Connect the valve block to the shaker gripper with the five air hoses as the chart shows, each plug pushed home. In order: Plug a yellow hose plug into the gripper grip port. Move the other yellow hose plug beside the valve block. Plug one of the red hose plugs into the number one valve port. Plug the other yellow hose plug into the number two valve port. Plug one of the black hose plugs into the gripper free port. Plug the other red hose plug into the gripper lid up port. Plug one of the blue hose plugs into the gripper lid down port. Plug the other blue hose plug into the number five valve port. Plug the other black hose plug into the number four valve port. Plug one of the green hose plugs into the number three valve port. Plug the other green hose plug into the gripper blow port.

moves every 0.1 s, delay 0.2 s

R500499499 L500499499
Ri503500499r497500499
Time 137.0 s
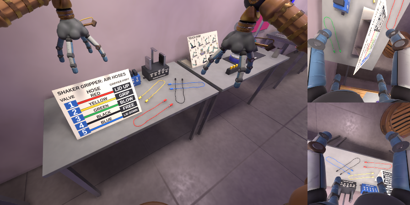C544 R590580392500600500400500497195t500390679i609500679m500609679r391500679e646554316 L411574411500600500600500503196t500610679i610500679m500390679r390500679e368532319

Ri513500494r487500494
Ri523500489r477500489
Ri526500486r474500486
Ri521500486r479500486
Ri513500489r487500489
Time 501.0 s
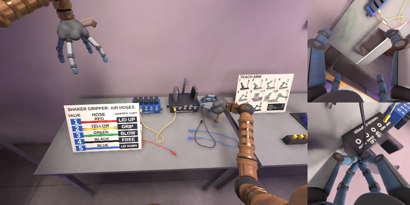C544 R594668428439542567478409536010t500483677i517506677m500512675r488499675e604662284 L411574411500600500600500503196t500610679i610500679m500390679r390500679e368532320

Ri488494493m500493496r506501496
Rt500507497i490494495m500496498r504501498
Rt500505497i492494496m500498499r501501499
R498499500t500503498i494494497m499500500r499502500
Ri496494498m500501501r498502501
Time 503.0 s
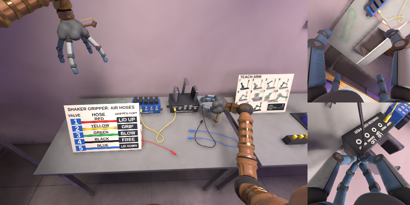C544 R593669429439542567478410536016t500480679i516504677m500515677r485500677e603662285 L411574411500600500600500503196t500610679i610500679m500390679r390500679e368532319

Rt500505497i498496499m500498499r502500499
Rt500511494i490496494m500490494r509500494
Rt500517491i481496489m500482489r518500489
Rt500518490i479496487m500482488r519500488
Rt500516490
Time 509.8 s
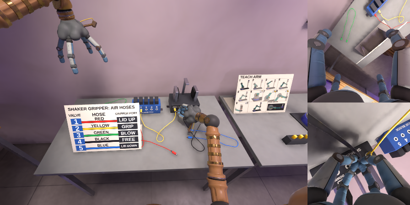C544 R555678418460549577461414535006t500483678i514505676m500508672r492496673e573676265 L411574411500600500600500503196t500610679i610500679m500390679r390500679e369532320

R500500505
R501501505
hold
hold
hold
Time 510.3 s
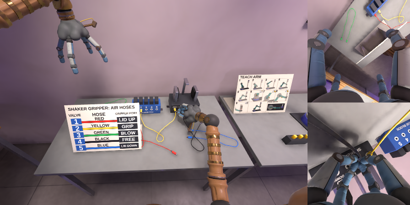C544 R555679419459549577461414534006t500482678i514505676m501508672r492496673e574676266 L411574411500600500600500503196t500610679i610500679m500390679r390500679e369532320

R500500501
R501499500
R501499499
R500499498
R500499497
R501499496t500516491i479490487m500487492r513504491
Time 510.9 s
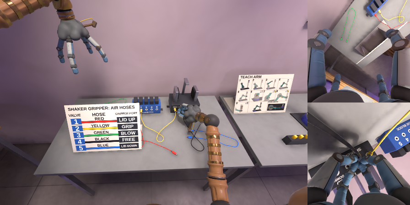C544 R555678419460549577461414534006t500482678i514505676m500508672r492496673e573676265 L411574411500600500600500503196t500610679i610500679m500390679r390500679e369532320

R501499496t500516490i479490486m500486491r514504490
Rt500519489i475490484m500483489r517504488
Rt500521486i472490480m500480485r520504485
hold
hold
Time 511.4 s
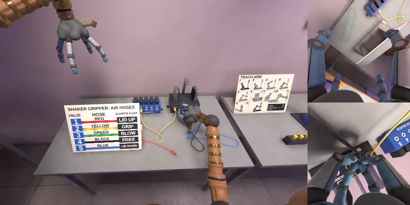C544 R555678418460549577461414534006t500482678i514505676m500508672r492496673e573676264 L411574411500600500600500503196t500610679i610500679m500390679r390500679e369532319

Rt500516491i479492486m500485490r515503490
R501499496t500505497i492497496m500495497r505501497
R501498495t500499500i501500500m500501500r499500500
R502497493t500499500r499500500
R502497493t500499500i501499500m500502500r499501500
R502497494i500499499
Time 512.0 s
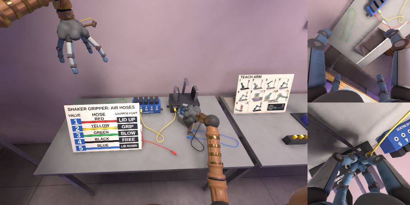C544 R555678418460549577461414534008t500481678i516506677m500508673r491495673e573676264 L411574411500600500600500503196t500610679i610500679m500390679r390500679e369532319

R502497495t500499500i501498500m500504502r496502502
R502496496t500499500i503497501m500507504r493503503
R502496496i503496502m500509505r492503504
R502496495t500499500i503497501m500508503r493502503
R502496495i502498501m500505502r495501502
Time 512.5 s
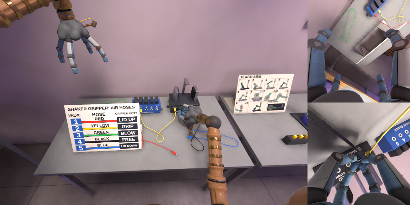C544 R556677415460549577461414534014t500480678i518504677m500513675r487497675e571676263 L411574411500600500600500503196t500610679i610500679m500390679r390500679e369532320

R503496495m500503501
R503496496r498501501
R503496496t500499501
R503496496
R503496496
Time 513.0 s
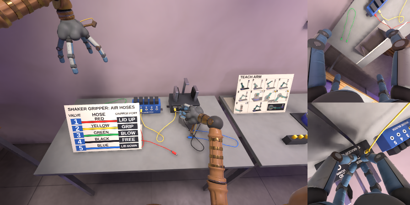C544 R557675413460549577461414534023t500479678i521501679m500521678r479499678e571677262 L411574411500600500600500503196t500610679i610500679m500390679r390500679e369532320

R503496496
R503496495
R503495495
R503495496
R503496496
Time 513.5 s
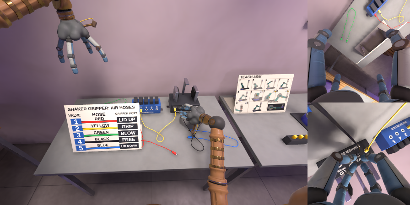C544 R558673411460549577461414534024t500478679i521501679m500521678r479500678e570677261 L411574411500600500600500503196t500610679i610500679m500390679r390500679e369532320

R503496496
R503495496
R503495495
R503496495
R502497497
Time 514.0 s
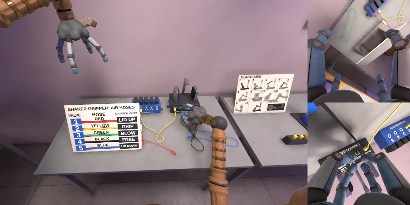C544 R559671409460549577461414534024t500478679i521501679m500521678r479500678e570677260 L411574411500600500600500503196t500610679i610500679m500390679r390500679e369532320

hold
hold
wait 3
L501498498
L501497498
Re501496500 L501495499e503497503
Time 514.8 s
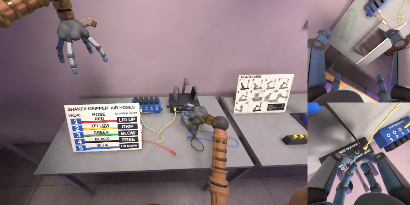C544 R560670408460549577461414534024t500478679i521501679m500521678r479500678e569677260 L411574411500600500600500503196t500610679i610500679m500390679r390500679e369532320

L501494499
R501500499e499492499 L501492498e502495503
Re498491498 L501491498e502493503
Re498490498 L501490499e503491503
Re498490498 L501490499e503492503
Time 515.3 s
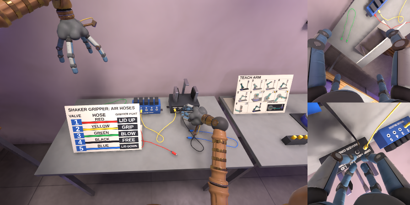C544 R560672408460549577461414534024t500478679i521501679m500521678r479500678e569677259 L411574411500600500600500503196t500610679i610500679m500390679r390500679e369532320

Re498489498 L501487499e503490503
R501500499e498488498 L501486498e503489503
Re497486498 L501485498e503488503
Re497485498 L501484499e503486503
Re497484497 L501483499e503485503
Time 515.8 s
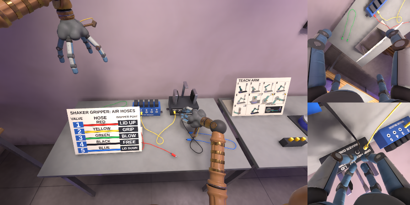C544 R560678408460549577461414534024t500478679i521501679m500521678r479500678e567677257 L411574411500600500600500503196t500610679i610500679m500390679r390500679e369532320

Re498483497 L501482498e503484503
Re498482498 L501481498e503483503
Re498481498 L501481499e503483503
Re498480498 L502480499e503482503
Re498480498 L502479498e503481503
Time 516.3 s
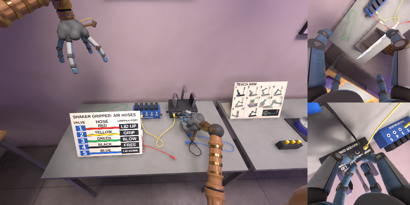C544 R560688408460549577461414534024t500478679i521501679m500521678r479500678e564678255 L411574411500600500600500503196t500610679i610500679m500390679r390500679e369532320

Re499480499 L501478498e503481503
Re499480499 L501477499e503481503
Re500480500 L501477499e504480503
Re500480500 L501477498e504480503
Re501480501 L501476498e504480503
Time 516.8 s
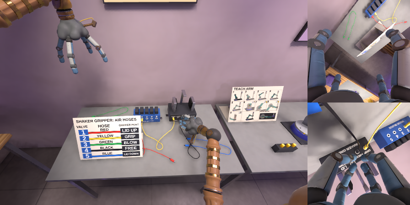C544 R560699408459549577461414534024t500478679i521501679m500521678r479500678e562678253 L411574411500600500600500503196t500610679i610500679m500390679r390500679e369532320

Re501480501 L501476499e504480504
Re501480501 L501478499e503481504
Re502480501 L501479498e503481503
Re503480502 L502480498e503482503
Re503480502 L502479498e503482504
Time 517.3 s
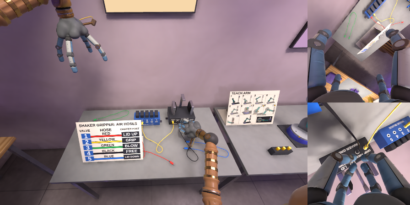C544 R560710408460549577461414534024t500478679i521501679m500521678r479500678e562678253 L411573411500600500600500503196t500610679i610500679m500390679r390500679e369531320

Re503480503 L501479498e503482504
Re503480503 L501479499e503481503
Re504480504 L501479499e503481503
Re504480504 L501479498e503482504
Re504480504 L501480498e503482503
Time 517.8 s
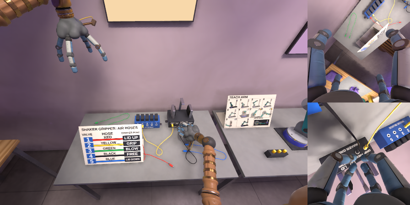C544 R560721408460549577461414534024t500478679i521501679m500521678r479500678e562678253 L411573411500600500600500503196t500610679i610500679m500390679r390500679e369531319

Re505480505 L502480498e503482503
Re506480505 L502479498e503482504
Re506480506 L501479499e503482504
Re506479506 L501481499e503482504
Re507479506 L501482498e502482503
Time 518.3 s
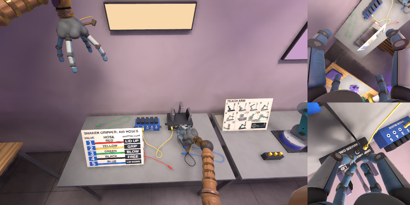C544 R560732408459549577461414534024t500478679i521501679m500521678r479500678e563678254 L411573411500600500600500503196t500610679i610500679m500390679r390500679e369532319

Re507479507 L501483498e502483503
Re507480507 L501483498e502484504
Re507482507 L502484498e503486504
Re507485507 L502486498e503488504
R501499498e506487506 L501487498e503490504
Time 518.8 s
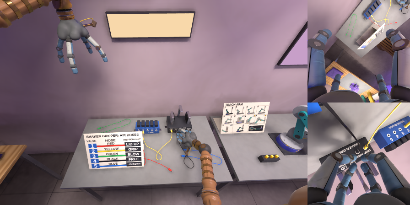C544 R560744408459549577461414534024t500478679i521501679m500521678r479500678e566677257 L411574411500600500600500503196t500610679i610500679m500390679r390500679e369532319

Re505489506 L501488499e504491504
Re505490506 L501489499e504492504
Re506491506 L502491498e504493504
L502492498
R501498499e504494505 L501493498e503496503
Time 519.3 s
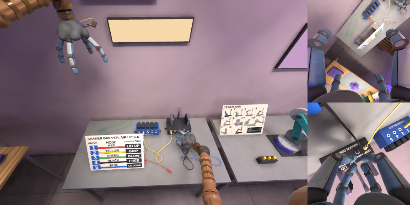C544 R560750408460549577461414534024t500478679i521501679m500521678r479500678e567677258 L411574411500600500600500503196t500610679i610500679m500390679r390500679e369532319

L501494498
L501496498
hold
hold
hold
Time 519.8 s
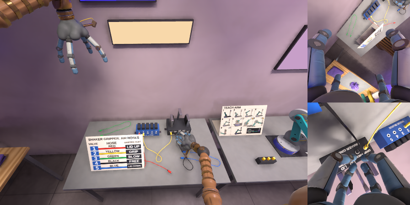C544 R560752408460549577461414534024t500478679i521501679m500521678r479500678e568677259 L411574411500600500600500503196t500610679i610500679m500390679r390500679e369532319

R498498493498502499500t500497499i504499500m500503500r497500500
R496495487496505497500
R495492482494508495500t500498500i503500500
R494491480492511493500
R493492479491512492500
R493493479491512492500
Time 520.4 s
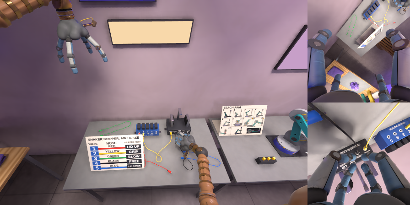C544 R558750403467555577460418542029t500475678i524500679m500524678r476500678e561678252 L411574410500600500600500503196t500610679i610500679m500390679r390500679e368532319

R493494478491512493500
R494494477491513492500
R494495477490513492500e475494489
R493496477490513492500
R492498478492514493500
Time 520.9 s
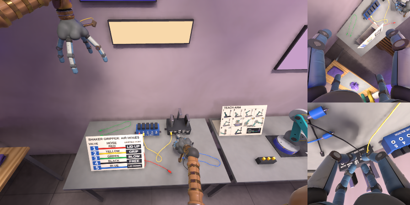C544 R556747391493571570462433564030t500475679i525500679m500524678r476500679e546677240 L411574411500600500600500503196t500610679i610500679m500390679r390500679e369532320

R492498478494515495500
R493499479496517496500
R493501479497518497500
R492503479497517497500
R492504480497517497500
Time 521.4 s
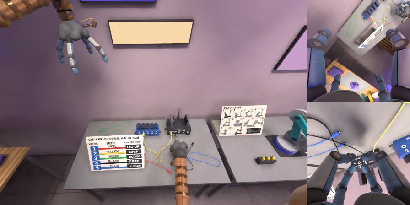C544 R553747379519579558476447581030t500475679i525500679m500524678r476500679e532674235 L411574411500600500600500503196t500610679i610500679m500390679r390500679e369532320

R493505480497518497500e470489506
R493505479497518498500
R492504479497517498500
R492505480497517497500
R492506481497517497500
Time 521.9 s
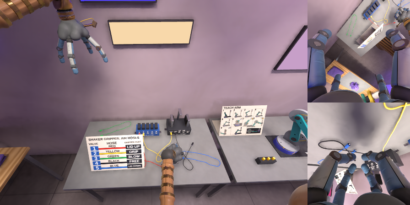C544 R549750368539581544502452588030t500475679i525500679m500524678r476500679e516668235 L412574411500600500600500503196t500610679i610500679m500390679r390500679e369532320

R492506481497517497500
R492506482497517498500e480489519
R492506484497517498500
R492506486498517498500
R493506486498517499500
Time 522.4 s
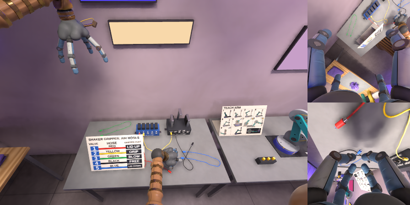C544 R545753357554581524528456585030t500475679i525500679m500524678r476500679e504662241 L412574411500600500600500503196t500610679i610500679m500390679r390500679e370532320

R493506487499517500500
R493506488500518500500
R492507488500518500500
R491507488500517501500
R492508489500517501500
